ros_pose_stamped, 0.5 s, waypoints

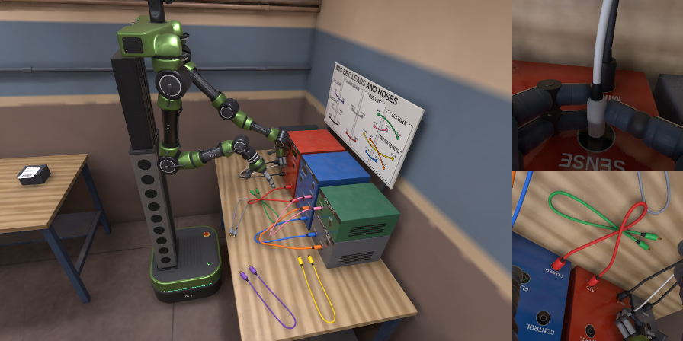R 436 -281 262, 22 22 -95, -71 70 0, 126, tips 0 -75 146, 12 74 147, -12 74 147. L 659 44 112, 14 -10 -98, 5 99 -10, 7, tips 0 12 128, 12 -12 130, -12 -12 130. Base. Camera 155 -1332 1061, 20 80 -56, 98 -21 4
right_pose: {position: {x: 0.4356, y: -0.2815, z: 0.2618}, orientation: {x: -0.381, y: 0.911, z: 0.059, w: 0.146}}
right_gripper: {position: 0.1261}
right_thumb: {thumb_x: 0.0000, thumb_y: -0.0753, thumb_z: 0.1457}
right_index: {index_x: 0.0115, index_y: 0.0739, index_z: 0.1466}
right_middle: {middle_x: -0.0115, middle_y: 0.0739, middle_z: 0.1470}
left_pose: {position: {x: 0.6589, y: 0.0439, z: 0.1120}, orientation: {x: 0.024, y: 0.996, z: -0.051, w: 0.073}}
left_gripper: {position: 0.0065}
left_thumb: {thumb_x: 0.0000, thumb_y: 0.0116, thumb_z: 0.1276}
left_index: {index_x: 0.0115, index_y: -0.0120, index_z: 0.1301}
left_middle: {middle_x: -0.0115, middle_y: -0.0120, middle_z: 0.1299}
base: {forward: 0.0000, left: 0.0000, turn_left: 0.000}

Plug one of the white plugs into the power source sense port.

right_pose: {position: {x: 0.4369, y: -0.2813, z: 0.2613}, orientation: {x: -0.381, y: 0.911, z: 0.059, w: 0.145}}
right_thumb: {thumb_x: 0.0000, thumb_y: -0.0754, thumb_z: 0.1456}
right_index: {index_x: 0.0115, index_y: 0.0740, index_z: 0.1465}
right_middle: {middle_x: -0.0115, middle_y: 0.0738, middle_z: 0.1471}
left_pose: {position: {x: 0.6692, y: 0.0445, z: 0.1142}, orientation: {x: 0.019, y: 0.996, z: -0.052, w: 0.075}}
left_gripper: {position: 0.0000}
left_thumb: {thumb_x: 0.0000, thumb_y: -0.0025, thumb_z: 0.1182}
left_index: {index_x: 0.0115, index_y: 0.0015, index_z: 0.1223}
left_middle: {middle_x: -0.0115, middle_y: 0.0011, middle_z: 0.1230}
base: {forward: 0.0003, left: -0.0007, turn_left: -0.001}
